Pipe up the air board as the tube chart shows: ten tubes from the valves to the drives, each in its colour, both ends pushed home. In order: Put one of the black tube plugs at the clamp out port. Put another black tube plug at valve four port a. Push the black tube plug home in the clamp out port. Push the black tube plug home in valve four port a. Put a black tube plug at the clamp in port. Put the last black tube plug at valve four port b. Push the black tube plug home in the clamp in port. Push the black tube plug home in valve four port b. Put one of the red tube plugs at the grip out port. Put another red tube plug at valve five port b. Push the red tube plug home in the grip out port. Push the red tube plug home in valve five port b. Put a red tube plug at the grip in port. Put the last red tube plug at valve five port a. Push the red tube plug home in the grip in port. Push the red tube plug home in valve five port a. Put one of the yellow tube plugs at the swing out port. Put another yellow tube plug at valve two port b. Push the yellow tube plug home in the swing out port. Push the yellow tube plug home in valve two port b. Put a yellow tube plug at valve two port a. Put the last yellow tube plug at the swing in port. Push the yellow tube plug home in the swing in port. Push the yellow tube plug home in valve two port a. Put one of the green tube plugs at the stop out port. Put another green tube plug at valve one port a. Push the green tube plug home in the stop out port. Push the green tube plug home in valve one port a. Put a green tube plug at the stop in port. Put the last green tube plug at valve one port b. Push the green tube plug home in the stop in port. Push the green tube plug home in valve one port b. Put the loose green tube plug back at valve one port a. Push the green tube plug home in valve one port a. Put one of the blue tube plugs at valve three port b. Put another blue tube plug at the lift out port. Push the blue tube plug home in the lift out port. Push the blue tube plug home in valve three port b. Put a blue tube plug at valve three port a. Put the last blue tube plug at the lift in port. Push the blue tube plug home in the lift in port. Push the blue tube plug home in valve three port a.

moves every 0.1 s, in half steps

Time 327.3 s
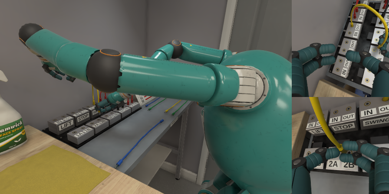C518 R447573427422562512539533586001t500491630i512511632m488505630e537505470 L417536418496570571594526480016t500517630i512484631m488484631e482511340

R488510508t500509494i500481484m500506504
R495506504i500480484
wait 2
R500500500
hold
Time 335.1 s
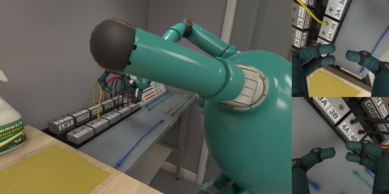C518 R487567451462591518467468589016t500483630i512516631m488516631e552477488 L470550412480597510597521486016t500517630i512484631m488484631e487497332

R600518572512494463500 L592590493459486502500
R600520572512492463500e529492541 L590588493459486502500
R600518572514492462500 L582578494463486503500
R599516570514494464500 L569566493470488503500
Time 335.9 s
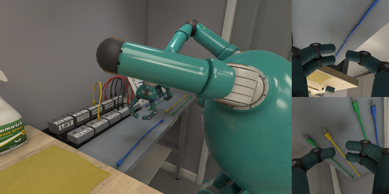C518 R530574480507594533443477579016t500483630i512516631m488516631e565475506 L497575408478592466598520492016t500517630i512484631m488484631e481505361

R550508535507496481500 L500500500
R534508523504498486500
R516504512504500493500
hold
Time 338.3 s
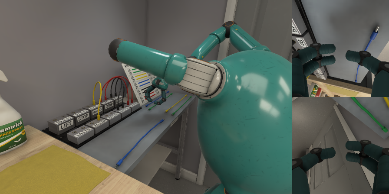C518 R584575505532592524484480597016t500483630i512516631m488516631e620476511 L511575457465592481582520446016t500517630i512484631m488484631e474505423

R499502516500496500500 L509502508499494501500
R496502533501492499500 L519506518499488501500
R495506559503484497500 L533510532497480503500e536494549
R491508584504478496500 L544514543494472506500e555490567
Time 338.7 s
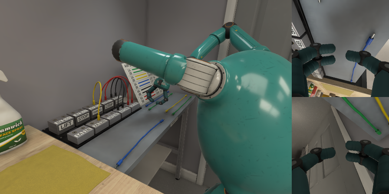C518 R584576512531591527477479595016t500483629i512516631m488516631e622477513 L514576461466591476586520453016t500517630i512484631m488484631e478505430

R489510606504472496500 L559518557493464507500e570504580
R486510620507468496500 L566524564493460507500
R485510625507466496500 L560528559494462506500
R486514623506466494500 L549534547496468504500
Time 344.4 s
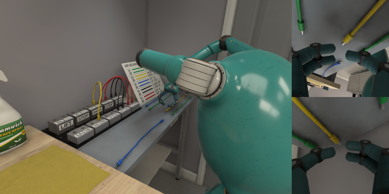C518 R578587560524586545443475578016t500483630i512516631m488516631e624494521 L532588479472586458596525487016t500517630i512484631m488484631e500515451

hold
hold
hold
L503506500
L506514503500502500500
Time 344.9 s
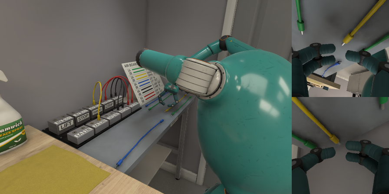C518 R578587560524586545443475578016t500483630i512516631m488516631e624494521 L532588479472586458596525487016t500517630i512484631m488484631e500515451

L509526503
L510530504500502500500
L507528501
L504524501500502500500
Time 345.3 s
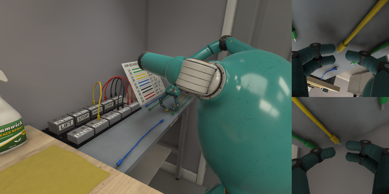C518 R578587560524586545443475578016t500483630i512516631m488516631e624494521 L534594480471586458596525485016t500517630i512484631m488484631e502519453

L500518500
L500510500
hold
hold
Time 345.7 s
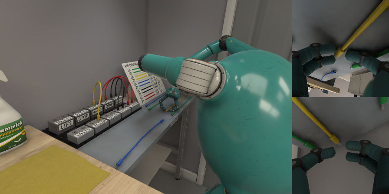C518 R578587560524586545443475578016t500483630i512516631m488516631e624494521 L534596480471586458596525485016t500517629i512484631m488484631e502520453

hold
hold
hold
hold
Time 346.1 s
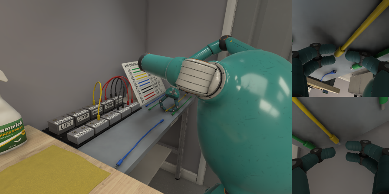C518 R578587560524586545443475578016t500483630i512516631m488516631e624494521 L534596480471586458596524485016t500517629i512484631m488484631e502520453

hold
hold
hold
hold
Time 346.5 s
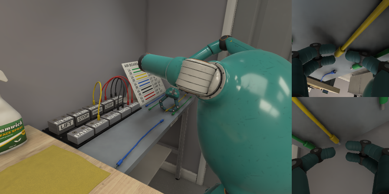C518 R578587560524586545443475578016t500483630i512516631m488516631e624494521 L534596480471586458596524485016t500517629i512484631m488484631e502520453

hold
L500504500
L500506500t500497500i500504500m500505500
Lt500496500i500505500
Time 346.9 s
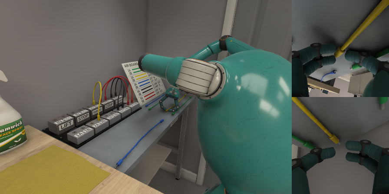C518 R578587560524586545443475578016t500483630i512516631m488516631e624494521 L535596480472586459596524485013t500516629i512486631m488486631e502520453

L499506501i500505500m500505500
Lt500496501i500505500m500500499
Lt500502500i500505500
Li500505500
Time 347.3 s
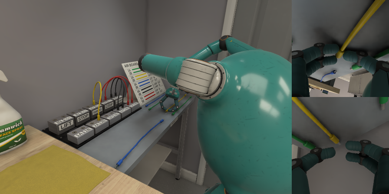C518 R578587560524586545443475578016t500483630i512516631m488516631e624494521 L534596480471586459596524485008t500514629i512490630m488487630e502520453

Lt500498499i500502499m500504499
Lt500496499
hold
hold
hold
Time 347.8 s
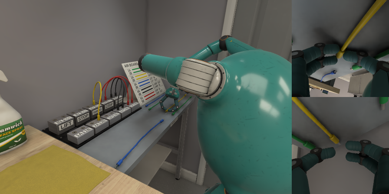C518 R578587560524586545443475578016t500483630i512516631m488516631e624494521 L534596480471586459596525485007t500513629i512490630m488488630e503520453

hold
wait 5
R500500497500498500500 L500502497
R498500493 L499498496
R498500487499498499500e496492496 L496492493
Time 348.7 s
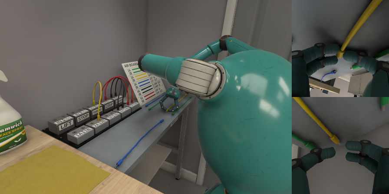C518 R578587559523586545442475578016t500483630i512516631m488516631e624494521 L534596479471586458596525485006t500513629i512490630m488489630e502520453

R498502482497496497500e496492496 L493486490t500496498i500503499m500504498
R497502480496496499500e497494497 L491482486
R497504480496496499500 L488482480t500495497i500504498
R497500483499496499500 L488482480i500505497m500502499
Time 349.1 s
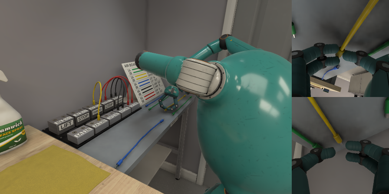C518 R577587555523587543439478576016t500483630i512516631m488516631e623493521 L532593476471586459596525485004t500512629i512490631m488492629e499518451

R497498489 L490488482t500495497i500506497m500502500
L493494487t500494497i500507497m500502500
L494496492t500493496
R500502500 Li500508496m500502500
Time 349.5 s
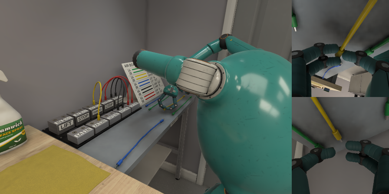C518 R577587554523587544439478576016t500483630i512516631m488516631e623492520 L530591473471586459596525485003t500511629i512489631m488494628e496516449

Lt500492496i500509496
L500500500t500492495i500510495m500502500
hold
Lt500491494i500512494m500503499
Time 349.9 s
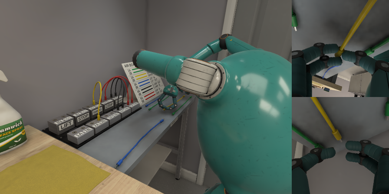C518 R577587554523587544439478576016t500483630i512516631m488516631e623492520 L530591473471586458596525485001t500511630i512489631m488496628e496516449

R499506499500502500500 Lt500490494
R500514497501506501500 Li500513493m500503498
R499526496503508503500 Lt500489493i500514493m500503499
R497532497503508503500 Li500515492
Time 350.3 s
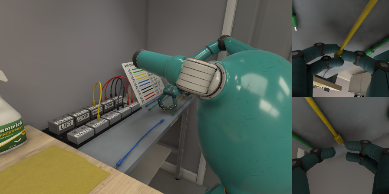C518 R577591553524587544442476578016t500483630i512516631m488516631e621494521 L530591473471586458596525485000t500510630i512489632m488499627e496516449

R499530499503506503500
R500522500 Lt500492495i500512494m500499501
R500514500 Lt500491494i500513493m500499500
R500508500 Lt500489493i500514492m500501499
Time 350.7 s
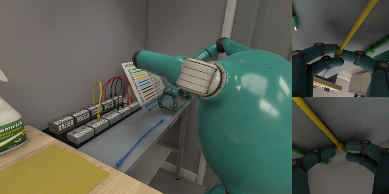C518 R577595553524586544444475579016t500483630i512516631m488516631e620498521 L530591473471586458596525485000t500510630i512489632m488499627e496516449

Lt500489492i500515491m500502498
Lm500502499
Lt500492494i500513493m500499500
Lt500493495i500512494m500499501
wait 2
Lt500491494i500513492m500501500
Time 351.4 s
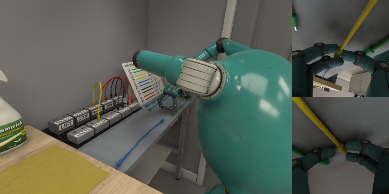C518 R577595553524586544444475579016t500483630i512516631m488516631e620498521 L530591473471586458596525485000t500510630i512489632m488499627e496516449

R500504500 Lt500489493i500515491m500502499
R500506500t500504500i500496500m500496500 Lt500489492
Rt500505500i500495500m500495500 Lm500502499
R500506500i500495500m500495500 Lt500492495i500513493m500499501
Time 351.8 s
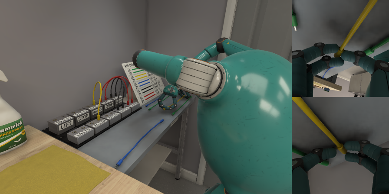C518 R577596553524586544444475579011t500486630i512514631m488514631e619498521 L530591473471586458596525485000t500510630i512489632m488499627e496516449

Rt500504500i500495500m500499500 Lt500493495i500512493
Rt500503500i500495500m500501500
Rt500498500i500498500 Lt500491494i500514492m500500499
Rt500502498i500497498m500496499 Lt500490493i500515491m500502499
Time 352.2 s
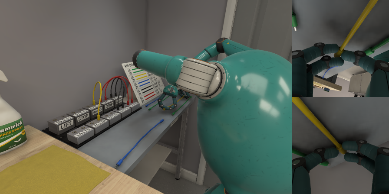C518 R576596553524586544444475579007t500488630i512511631m488514631e619498521 L530591473471586458596525485000t500510630i512489632m488499627e496516449

Rt500502497i500496497 Lt500489492
Rt500504498 Lt500492495i500513493m500500501
Ri500496498m500496499 Lt500493495i500512493m500498501
Rm500495499
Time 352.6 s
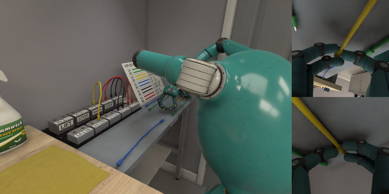C518 R576596553524586544444475579007t500488629i512511631m488513630e619498521 L530591473471586458596525485000t500510630i512489632m488499627e496516449

Rt500505497 Lt500491494i500514492m500500499
Ri500495497m500495498 Lt500490493i500515491m500502499
Lt500489492i500516490
Rt500506496i500494497 Lt500492495i500513493m500500501
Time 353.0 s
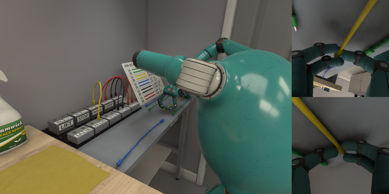C518 R576596553524586544444475579006t500488630i512510631m488511629e619498521 L530591473471586458596525485000t500510630i512489632m488499627e496516449

Lt500493496m500499501
Rt500508495i500492496m500498500
R501498499 Lt500491494i500514492m500500499
R500490497t500508495i500490495m500499501 Lt500489493i500515491m500502499
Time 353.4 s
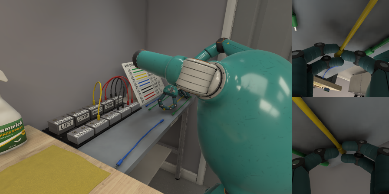C518 R577596553524586544444475579003t500489629i512511631m488508628e620498521 L530591473471586458596525485000t500510630i512489632m488499627e496516449

R497476497t500509494m500499501 Lt500489492i500516490
R497464497i500488494m500499501 Lt500492495i500513492m500499501
R499460496t500510494i500488493m500499501 Lt500493495
R497460494i500487493m500499501
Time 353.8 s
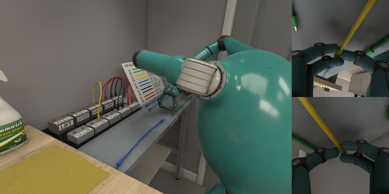C518 R576589552524586544444475579002t500490629i512511631m488506628e621494521 L530591473471586458596525485000t500510630i512489632m488499627e496516449

R497468497t500511493i500486492m500498501 Lt500491494i500514491m500500499
R499478499501502499500 Lt500489493i500515490m500502499
R499490499t500511492i500485491 Lt500489492i500516490
Lt500492495i500513492m500500501
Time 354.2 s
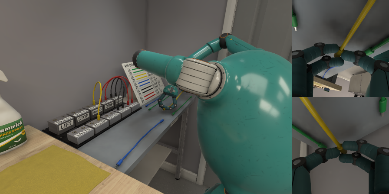C518 R576584551524586544444475579000t500491629i512511631m488504628e622491520 L530591473471586458596525485000t500510630i512489632m488500627e496516449

Lt500493495m500498501
hold
Ri500484490m500502501 Lt500491494i500514491m500500499
Lt500490493i500515490m500502499
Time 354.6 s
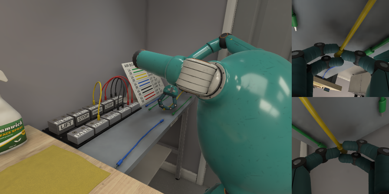C518 R576584552525586544444475579000t500491629i512511631m488504628e622491520 L530591473471586458596525485000t500510630i512489632m488499627e496516449

Lt500489492i500516489
Lt500491494i500515491m500501500
Lt500493495i500513492m500498501
hold
